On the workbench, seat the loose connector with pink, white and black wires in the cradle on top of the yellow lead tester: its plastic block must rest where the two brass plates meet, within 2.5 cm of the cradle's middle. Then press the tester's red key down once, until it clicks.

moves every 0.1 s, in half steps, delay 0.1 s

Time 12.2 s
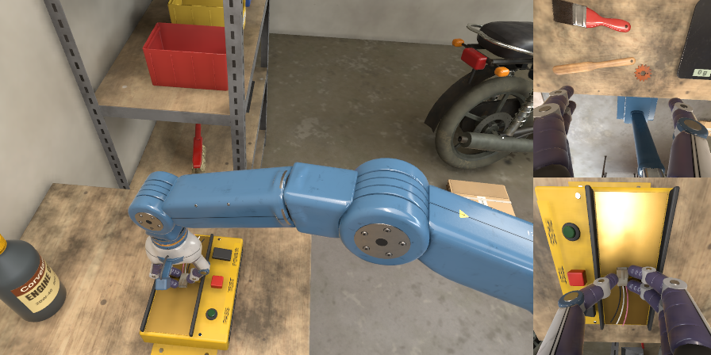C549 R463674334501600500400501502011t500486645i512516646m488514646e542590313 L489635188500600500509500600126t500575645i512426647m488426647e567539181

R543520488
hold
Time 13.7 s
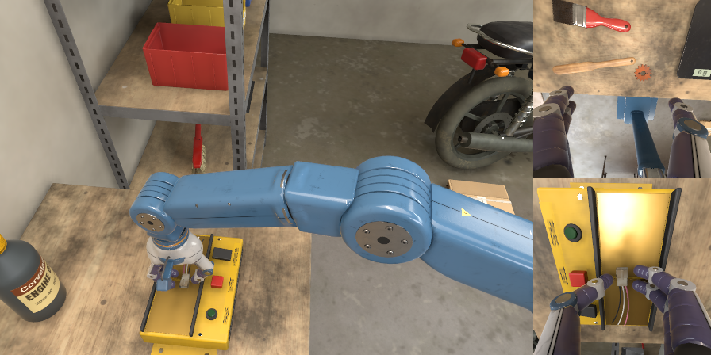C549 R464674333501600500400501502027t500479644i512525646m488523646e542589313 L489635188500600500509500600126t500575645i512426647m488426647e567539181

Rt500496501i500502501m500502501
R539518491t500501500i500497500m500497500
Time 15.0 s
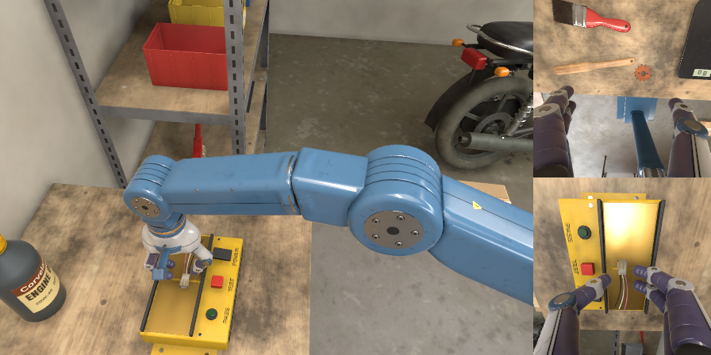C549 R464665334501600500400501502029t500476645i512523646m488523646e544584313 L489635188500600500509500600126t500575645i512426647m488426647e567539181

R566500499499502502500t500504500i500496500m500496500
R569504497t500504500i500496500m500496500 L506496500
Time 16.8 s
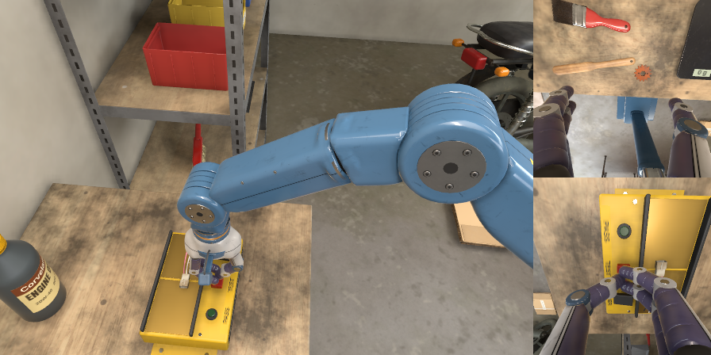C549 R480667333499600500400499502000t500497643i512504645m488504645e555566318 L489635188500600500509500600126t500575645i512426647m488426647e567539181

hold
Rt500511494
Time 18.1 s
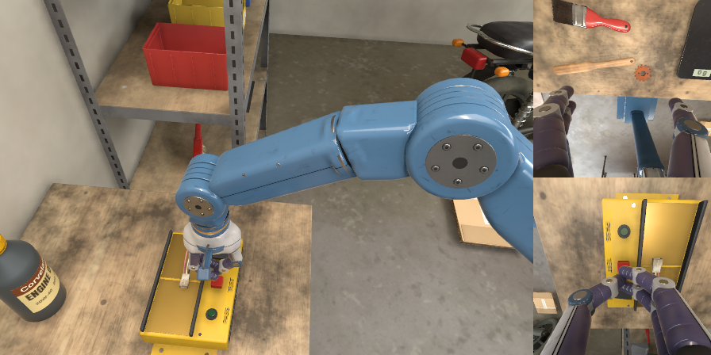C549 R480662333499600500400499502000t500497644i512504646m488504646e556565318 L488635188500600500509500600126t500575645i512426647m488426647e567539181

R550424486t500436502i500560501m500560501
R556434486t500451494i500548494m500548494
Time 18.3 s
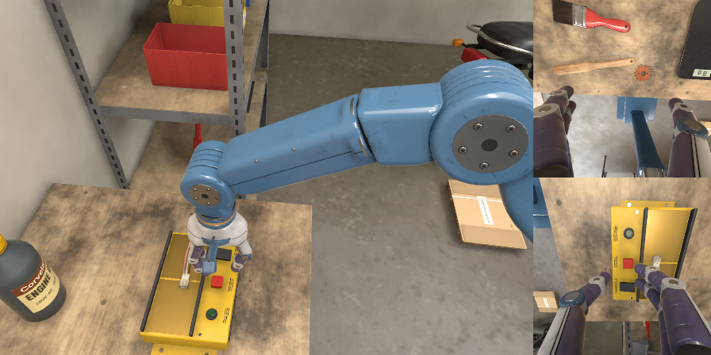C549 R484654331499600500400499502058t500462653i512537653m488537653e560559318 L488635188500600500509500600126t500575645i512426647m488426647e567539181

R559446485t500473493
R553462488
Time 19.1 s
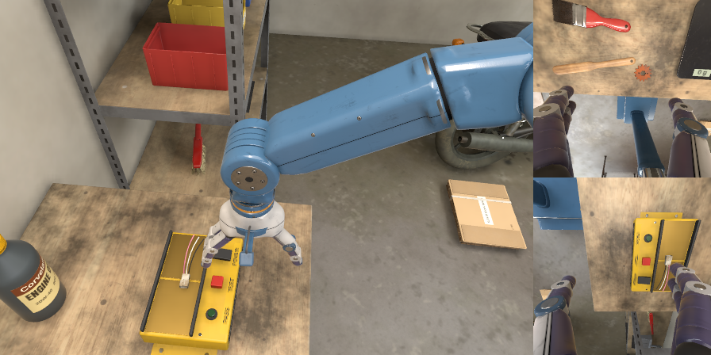C549 R496643328499600500400499502126t500425645i512573647m488573647e575547319 L489635188500600500509500600126t500575645i512426647m488426647e567539181

hold
hold
R508498503
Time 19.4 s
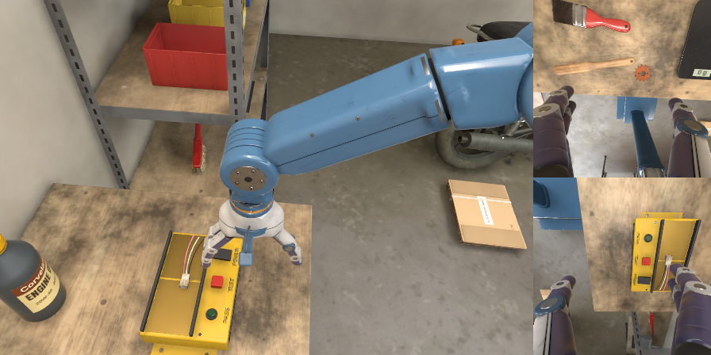C549 R496643328499600500400499502126t500425645i512573647m488573647e574547319 L489635188500600500509500600126t500575645i512426647m488426647e567539181

hold
R506498502
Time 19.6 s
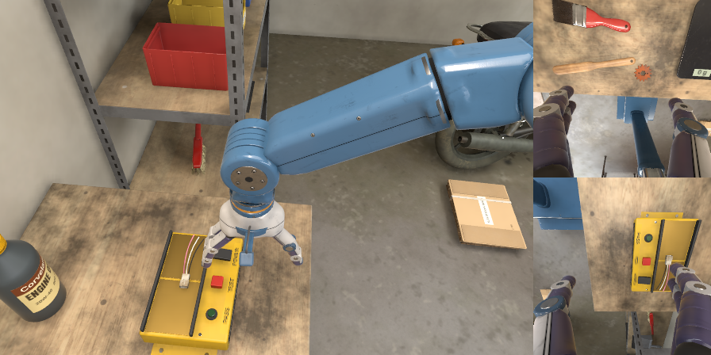C549 R497643328499600500400499502126t500425645i512573647m488573647e575547319 L489635188500600500509500600126t500575645i512426647m488426647e567539181

hold
hold
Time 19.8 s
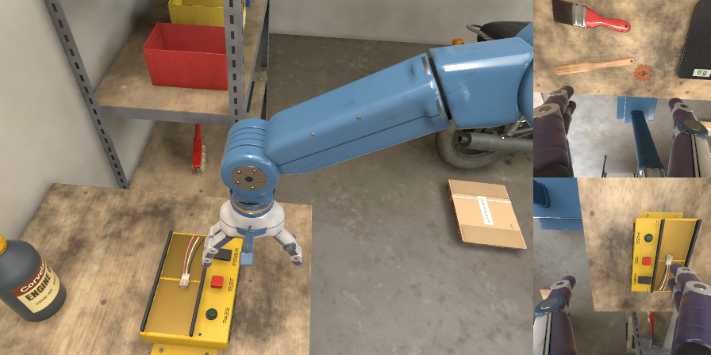C549 R496643328499600500400499502126t500425645i512573647m488573647e575547319 L489635188500600500509500600126t500575645i512426647m488426647e567539181

hold
hold
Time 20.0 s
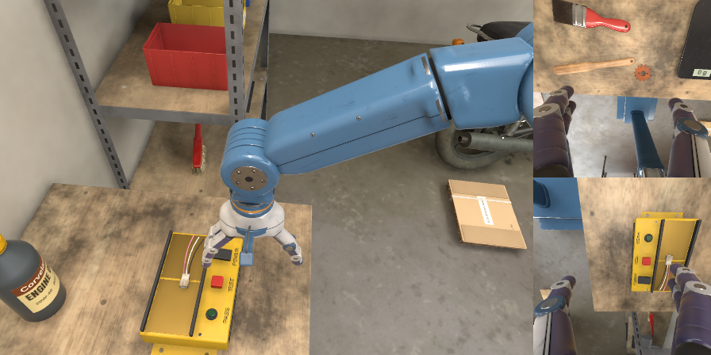C549 R496643328499600500400499502126t500425645i512573647m488573647e575547319 L489635188500600500509500600126t500575645i512426647m488426647e567539181

hold
hold
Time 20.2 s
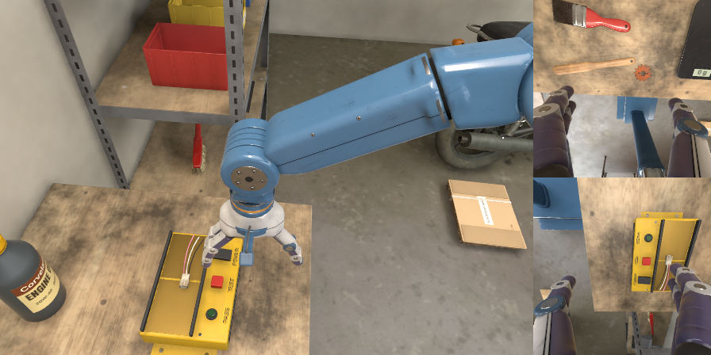C549 R496643328499600500400499502126t500425645i512573647m488573647e575547319 L489635188500600500509500600126t500575645i512426647m488426647e567539181

hold
hold
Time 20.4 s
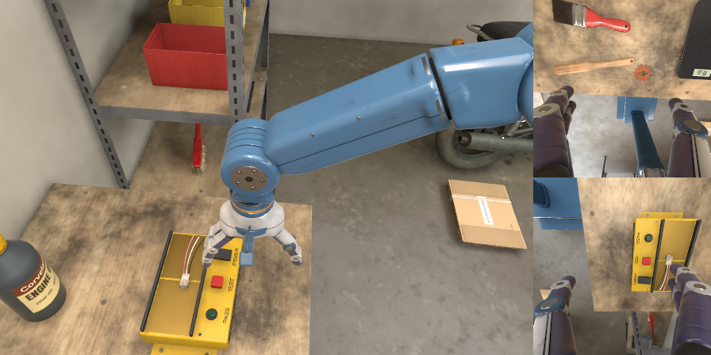C549 R496643328499600500400499502126t500425645i512573647m488573647e575547319 L489635188500600500509500600126t500575645i512426647m488426647e567539181

done
